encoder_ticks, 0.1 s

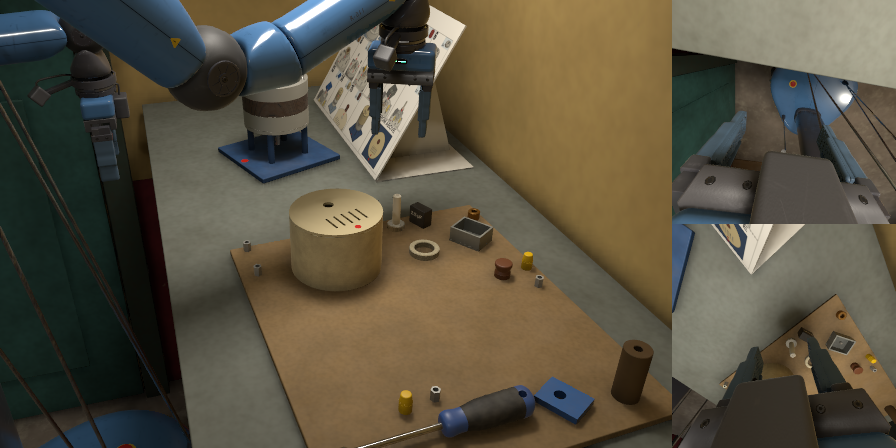R joints -21 37 72 0 -109 -43, 603 -11 1004, 0 1 -100, 90 -44 0, 60. L joints -3 -47 140 0 -94 3, 161 211 904, 0 0 -100, 0 -100 0, 94. Torso joints 757. Base. Camera 252 -916 1406, 23 83 -51, 96 -27 -1
1807,2474,2869,2053,803,1563,60,2012,1517,3643,2048,984,2084,94,757,0,0,2048

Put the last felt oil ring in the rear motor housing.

1851,2440,2888,2050,816,1716,60,2012,1517,3643,2048,984,2084,94,757,0,0,2048
